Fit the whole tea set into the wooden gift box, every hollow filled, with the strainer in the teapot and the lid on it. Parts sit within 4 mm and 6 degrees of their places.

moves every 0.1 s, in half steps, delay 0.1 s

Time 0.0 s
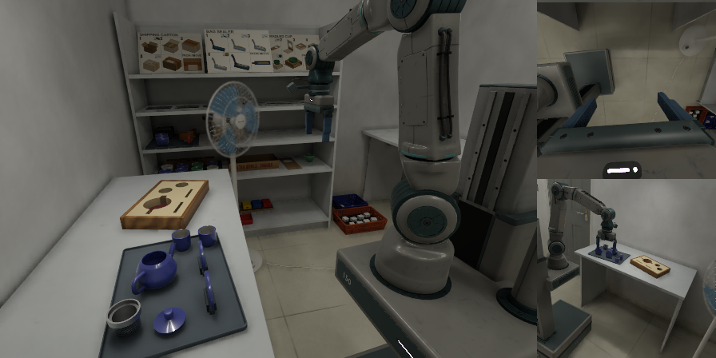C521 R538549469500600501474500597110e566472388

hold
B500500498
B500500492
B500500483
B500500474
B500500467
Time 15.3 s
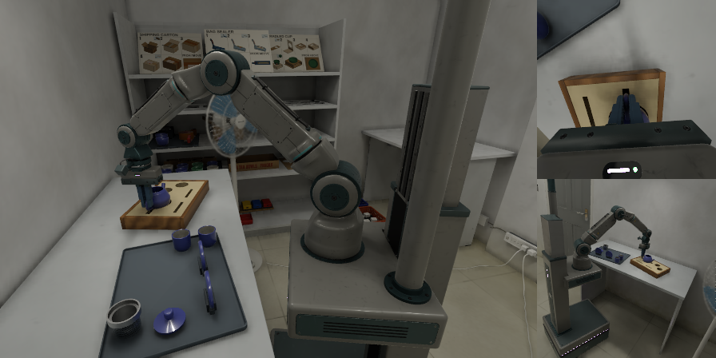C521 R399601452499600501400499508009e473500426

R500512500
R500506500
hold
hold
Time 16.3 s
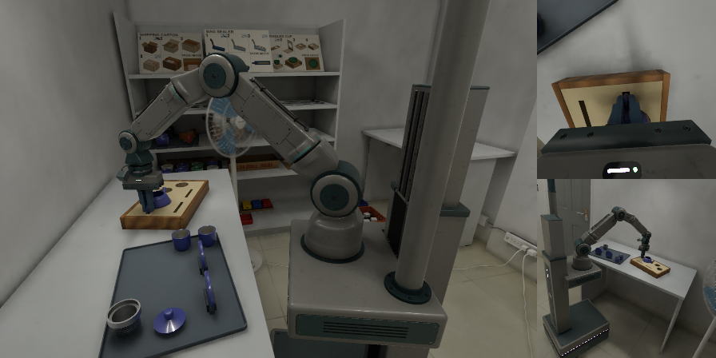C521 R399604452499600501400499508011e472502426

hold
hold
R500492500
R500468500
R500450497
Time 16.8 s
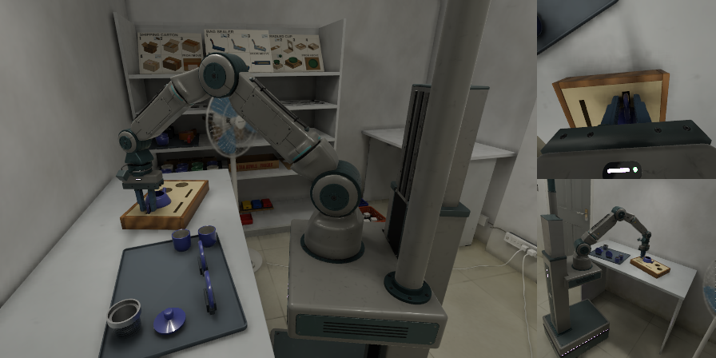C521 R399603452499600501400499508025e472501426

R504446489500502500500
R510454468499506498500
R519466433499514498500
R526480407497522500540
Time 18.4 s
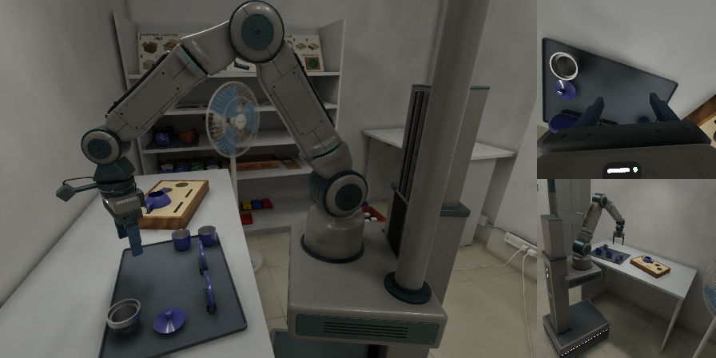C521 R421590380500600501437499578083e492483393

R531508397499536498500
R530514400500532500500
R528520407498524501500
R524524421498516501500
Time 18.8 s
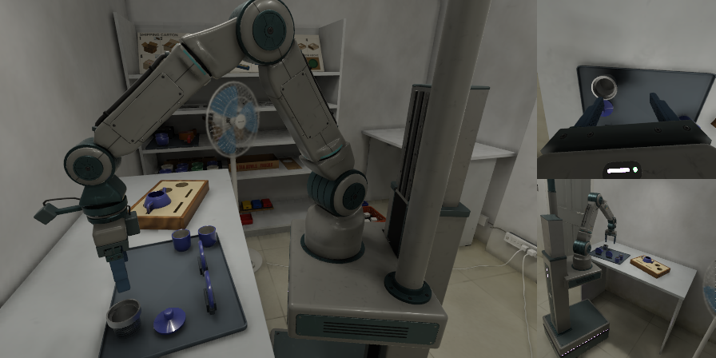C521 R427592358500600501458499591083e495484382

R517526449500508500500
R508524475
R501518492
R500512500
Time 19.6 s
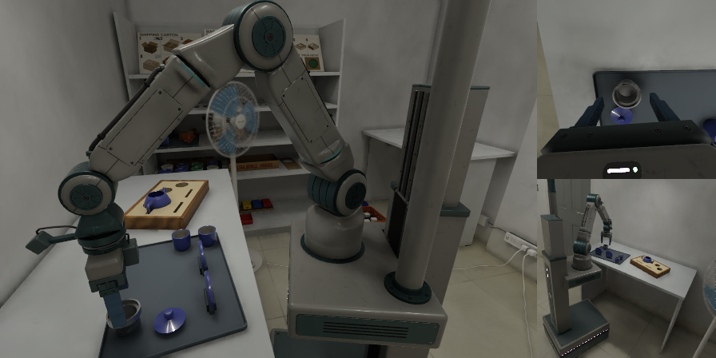C521 R430599348500600500463500593083e494487376

R500526503
R500526503
R500520500
R500514500
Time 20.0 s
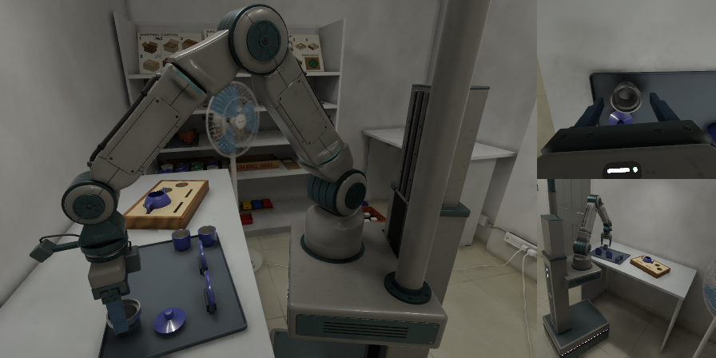C521 R430603349500600500463500593083e492488375

R500508500
hold
hold
R500500500500500500460
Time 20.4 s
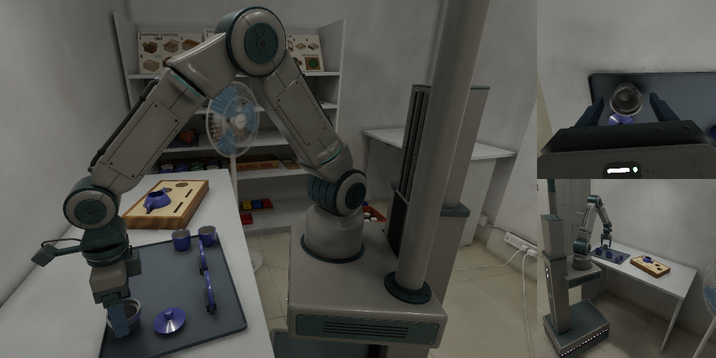C521 R430605348500600500463500593083e491489375

R500500500500500500460
R500500500500500500460
R500500500499500498490
R500500500500500500490
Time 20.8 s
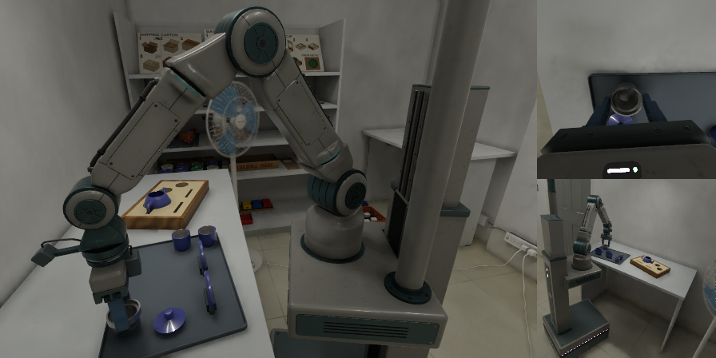C521 R430605348500600500463500593057e491489374

R500500500500500500490
hold
hold
hold
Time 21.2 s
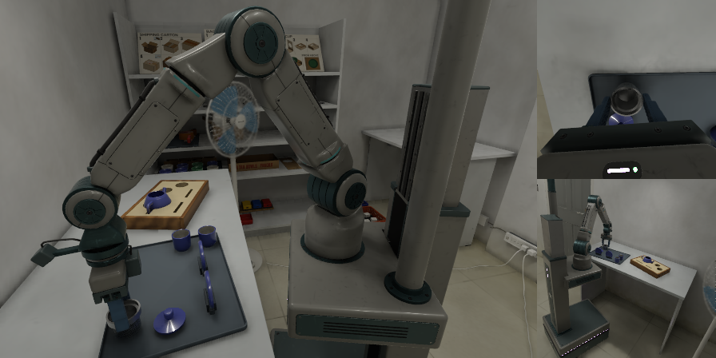C521 R430605348500600500463500593057e491489375

hold
R498480510
R495462525
R487456556
R479462584502500499500
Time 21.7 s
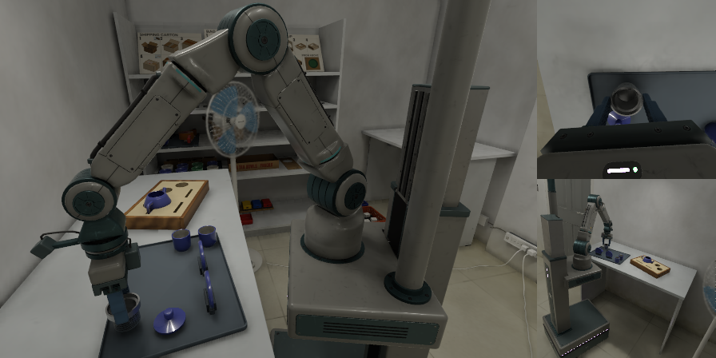C521 R430601351500600500463500593057e492487377

R477468599
R478472603
R476474605
R475474606
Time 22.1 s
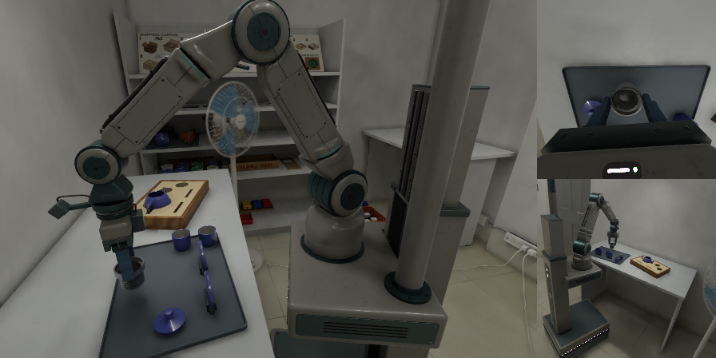C521 R425594371500600500463500593057e494484386

R473476607501502502500
R473478610
R472480608
R472482606e484506530
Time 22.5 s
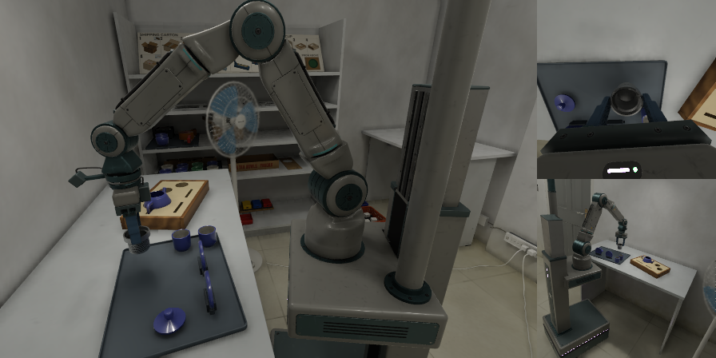C521 R420588394500600501464499593057e493483395

R472484603e479510528
R471484604
R473482607
R476482607
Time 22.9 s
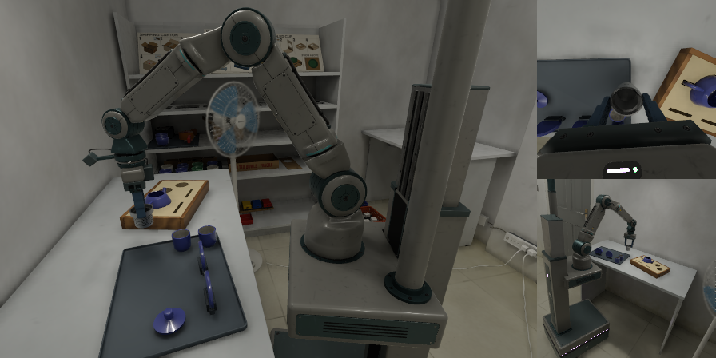C521 R413585417500600501464499593057e489485402

R476484607500502500500
R475488609
R472490608
R472490608
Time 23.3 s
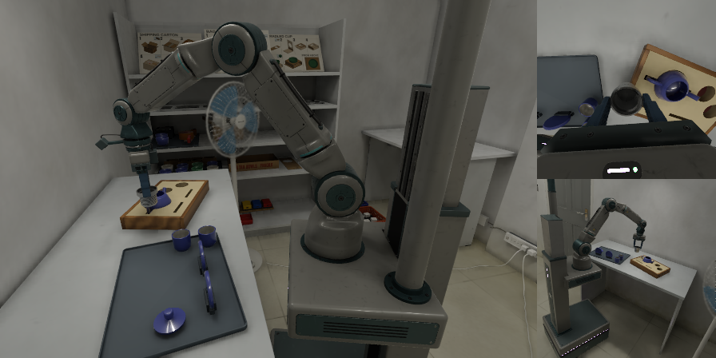C521 R408581440500600500465500594057e483489412

R474496604
R477502593
R484512567
R491520539
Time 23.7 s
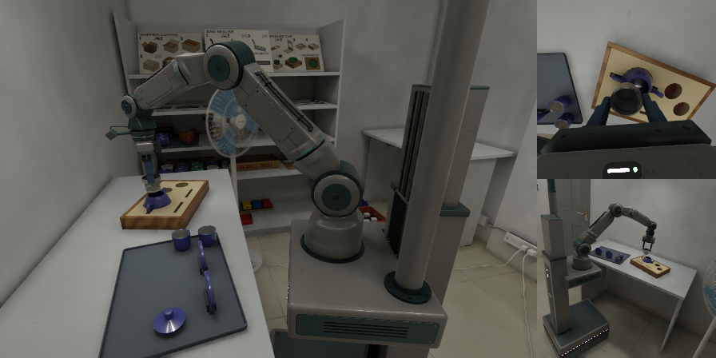C521 R402580463501600500465500594057e476497423

R495520515
R498514504
hold
hold
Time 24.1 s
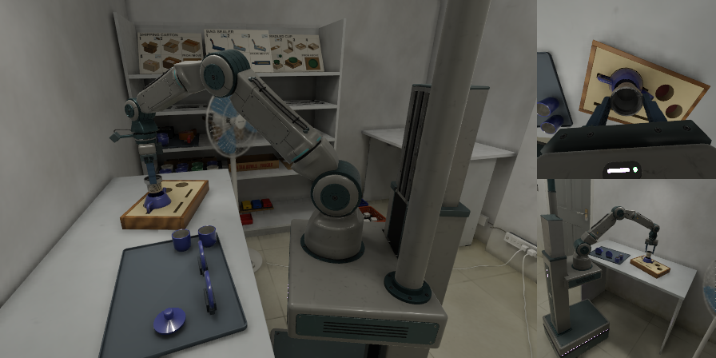C521 R401584468500600501465500594057e473500426

hold
R500508497500502500500
R500518497
R500524497
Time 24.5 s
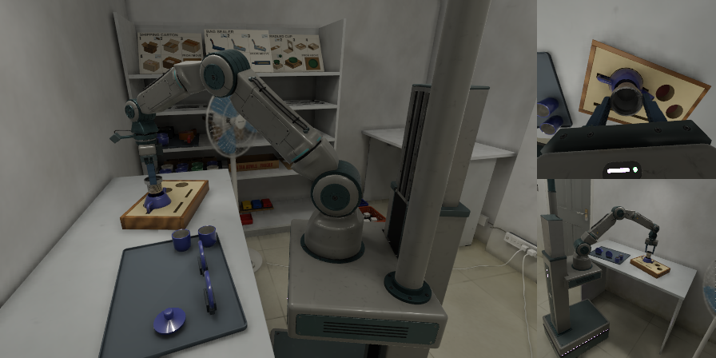C521 R401585468500600501465499594057e473500426

R502524499
R501528502
R501532502
R498530501
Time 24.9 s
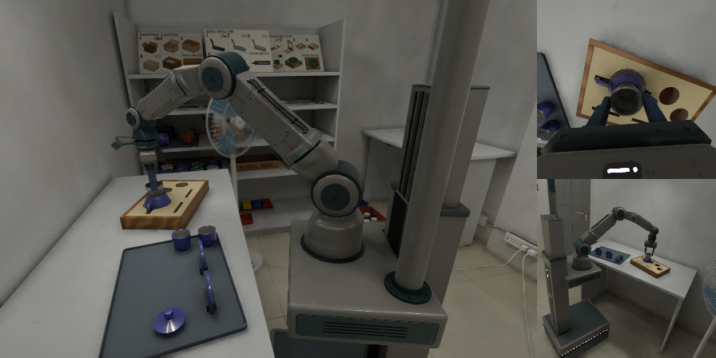C521 R401590467500600501465499594057e472502426

R500524500
R500516500
R502510499
R502506499
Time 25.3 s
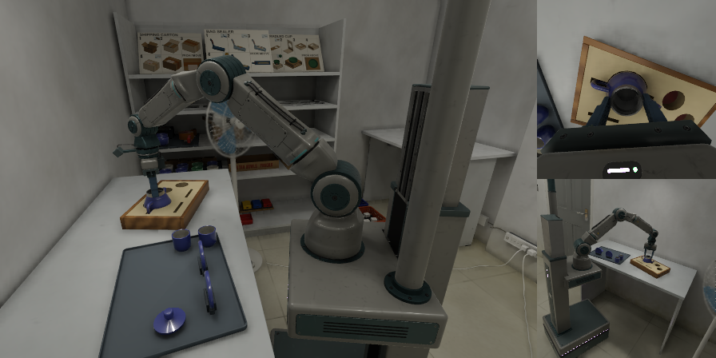C521 R401596467500600501466499594057e470503427

hold
hold
R500500500500500500500
hold
hold
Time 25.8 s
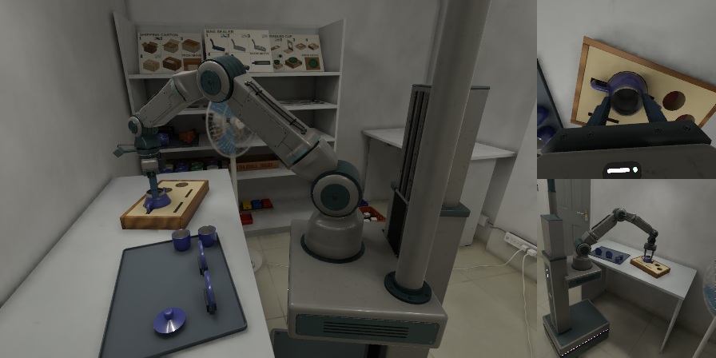C521 R401596467500600500466500594057e471503427

hold
R500500500500500500517
hold
hold
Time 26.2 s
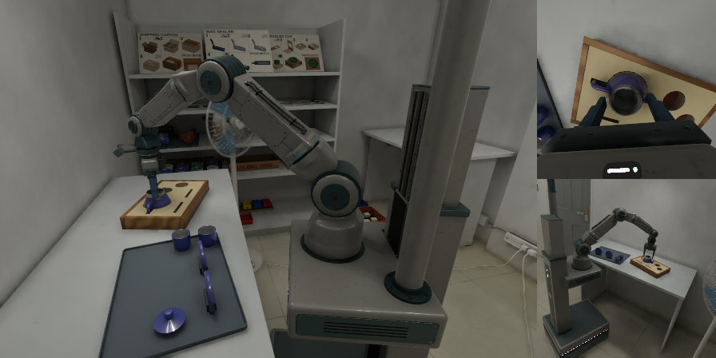C521 R401596467500600500466500594074e471503427

hold
R500494500
R502476499
R505464488
R516466460502500499500
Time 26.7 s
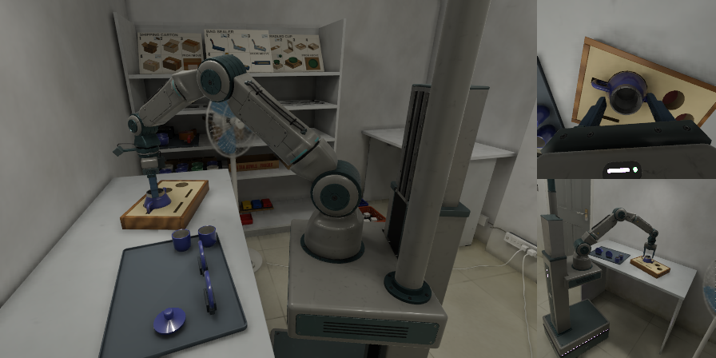C521 R401594467500600500466500594074e471502427

R528476434
R535484412
R540492402500500500468
R543500400
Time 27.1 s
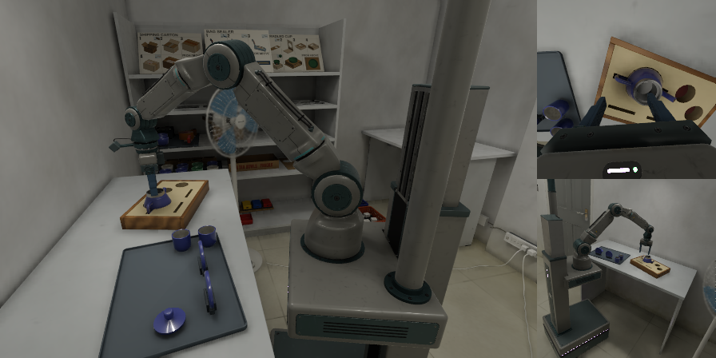C521 R406588454500600501466499594074e478494419

R546504403499502498500
R543506403
R540508400
R540506400
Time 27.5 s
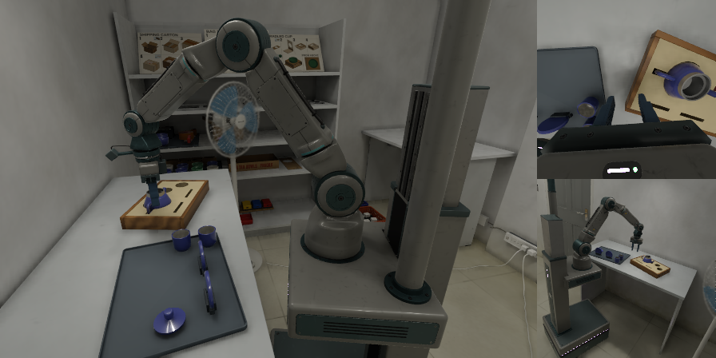C521 R416589433500600501466499594042e487486409

R543504403500500500500
R543504403
R543504403
R542506401
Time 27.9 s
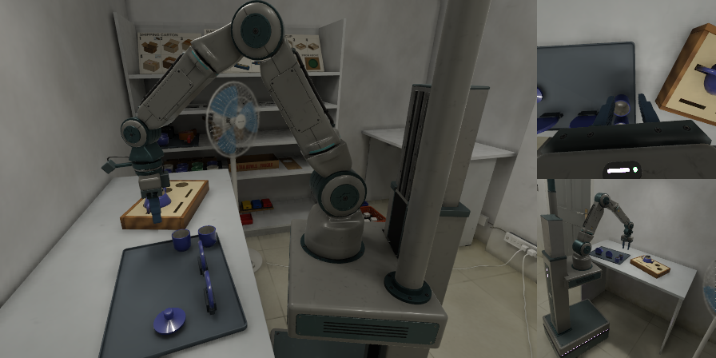C521 R425590411500600501467499594042e495481402

R542510401
R540512400
R540512400
R542512398500502500500
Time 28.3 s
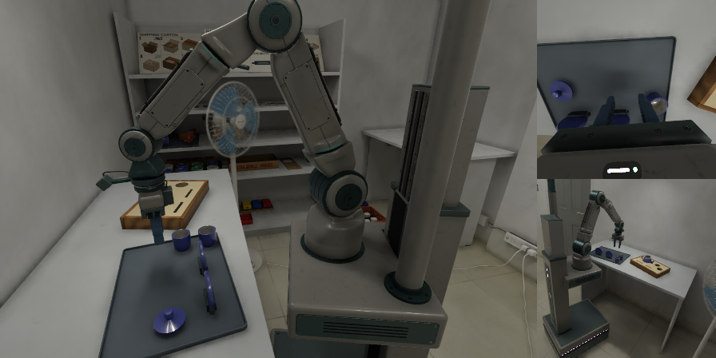C521 R434592390500600501467499594042e501479395

R543512400
R542512401
R540516405499500498500
R538520409e503506461
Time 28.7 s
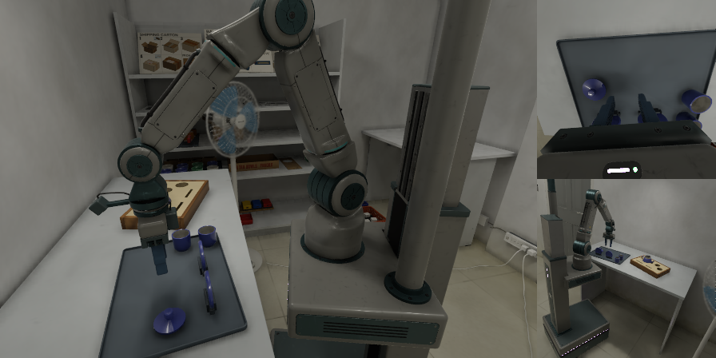C521 R443595368500600501467499595042e504478388

R531524423e500508460
R521526451
R509522477
R502516493
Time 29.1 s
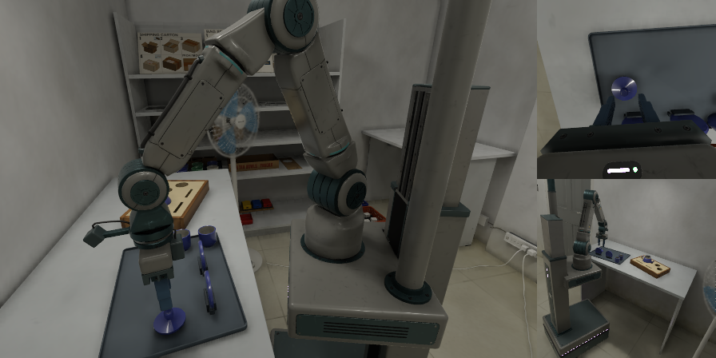C521 R450600352501600501467499595042e504480381

R500510500
hold
hold
hold
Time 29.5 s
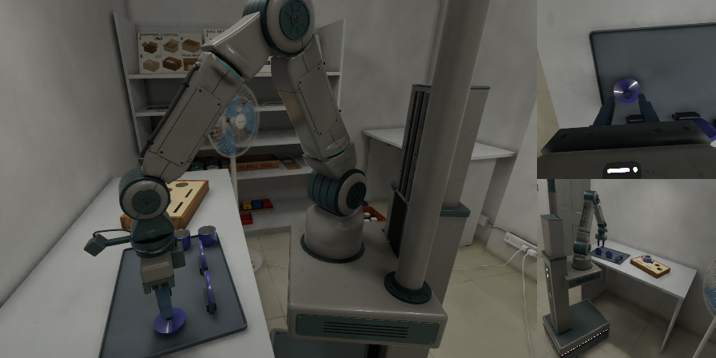C521 R450602351501600501467499595042e503481380

R500516503498500501500
R498530507
R498530507
R500522503
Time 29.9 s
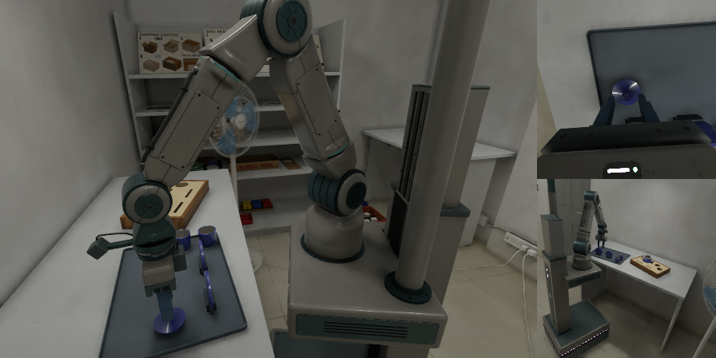C521 R450605352500600500467500595042e501482379

R500514500
R500510500
hold
hold
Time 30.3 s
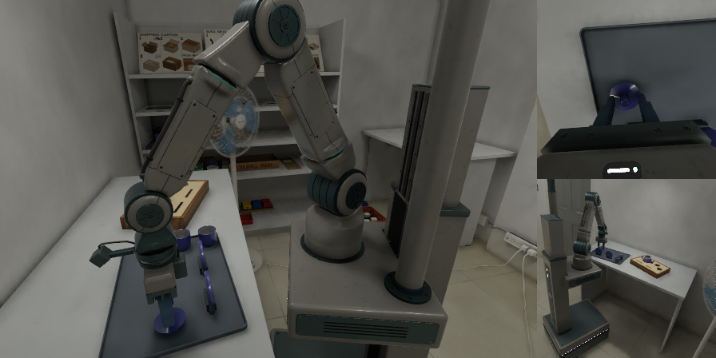C521 R450609352500600500467500595042e499483378

R500498500500500500460
R500500500500500500460
R500500500500500500466
hold
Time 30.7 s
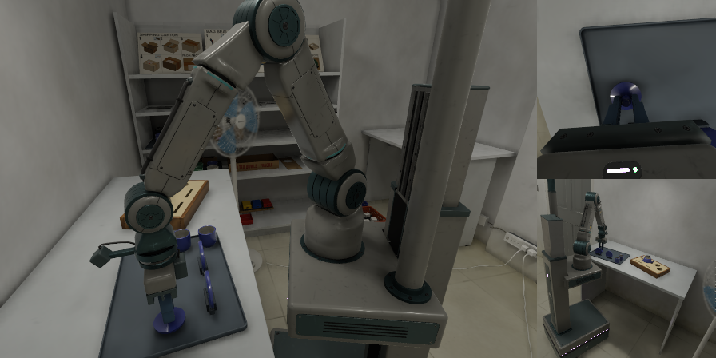C521 R450609352500600500467500595017e499483378

hold
hold
R498482507
R493464519
R482456547
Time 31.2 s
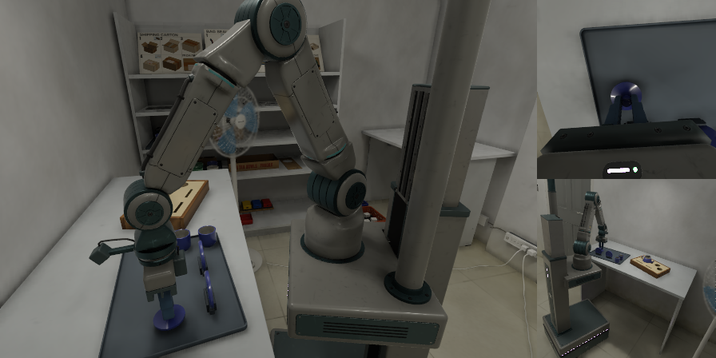C521 R449607353500600500467500595017e499483378

R470462573
R464468587
R462472591
R460474592501500502500
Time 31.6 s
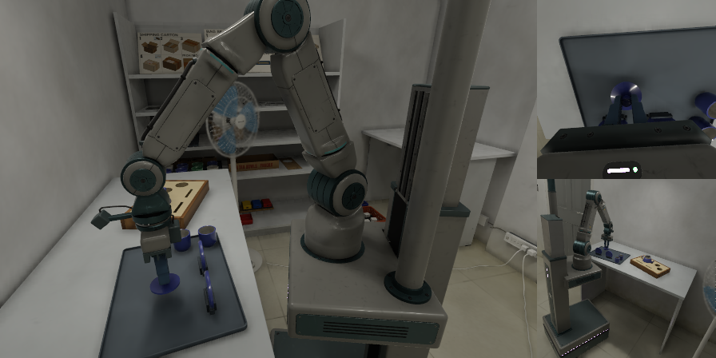C521 R443599369500600500467500595017e502479387

R460474592
R460476592
R460478595500498500500
R459478596
